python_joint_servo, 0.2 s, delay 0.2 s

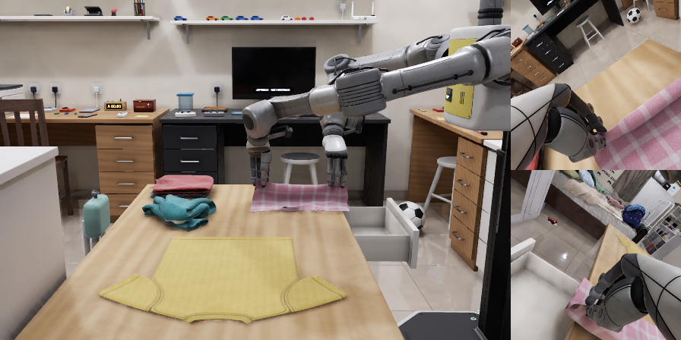R joints 68 52 -98 127 49 -25 17, 457 -11 822, 1 11 -99, 4 99 11, 0, tips 18 47 133, 25 60 135, 7 59 134, -11 55 132. L joints 73 30 -77 75 98 -52 -35, 689 -6 822, -1 9 -100, -4 99 9, 0, tips 18 -46 133, 25 -59 135, 6 -58 135, -11 -54 131. Torso joints 703. Base. Camera 677 1481 1222, 2 -97 -24, -100 -2 0
right.servo_j([1.194, 0.900, -1.710, 2.211, 0.860, -0.440, 0.296])
right.gripper.move(0.000)
right.move_thumb(0.018, 0.047, 0.133)
right.move_index(0.025, 0.060, 0.135)
right.move_middle(0.007, 0.059, 0.134)
right.move_ring(-0.011, 0.055, 0.132)
left.servo_j([1.281, 0.515, -1.347, 1.315, 1.718, -0.911, -0.616])
left.gripper.move(0.000)
left.move_thumb(0.018, -0.046, 0.133)
left.move_index(0.025, -0.059, 0.135)
left.move_middle(0.006, -0.058, 0.135)
left.move_ring(-0.011, -0.054, 0.131)
torso.move(0.703)
base.move(0.000, 0.000, 0.000)

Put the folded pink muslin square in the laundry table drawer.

right.servo_j([1.124, 0.977, -1.754, 2.176, 0.856, -0.275, 0.182])
right.move_thumb(0.018, 0.056, 0.130)
right.move_index(0.023, 0.052, 0.132)
right.move_middle(0.006, 0.056, 0.133)
left.servo_j([1.301, 0.382, -1.400, 1.181, 1.690, -0.913, -0.599])
left.move_thumb(0.019, -0.056, 0.129)
left.move_index(0.023, -0.052, 0.132)
left.move_middle(0.006, -0.055, 0.134)
torso.move(0.704)
